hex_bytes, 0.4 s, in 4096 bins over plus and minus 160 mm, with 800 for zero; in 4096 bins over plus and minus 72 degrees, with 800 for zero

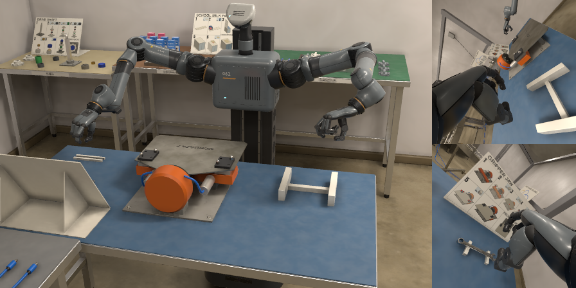R -561 831 1870, -27 93 -23, -38 -32 -87, 24, tips 17 18 108, 26 74 109, 6 44 75, -13 40 66. L 381 757 1670, -24 92 -30, 97 24 -2, 16, tips 17 -23 108, 26 -69 109, 6 -44 75, -13 -40 67. Base. Camera 990, -1 41 91, 100 3 0

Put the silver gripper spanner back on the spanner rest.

8097F77D77E87FB801C01800800800800800800800800800800800800800800800800800800D53800800800800800800800800800800800800800800800
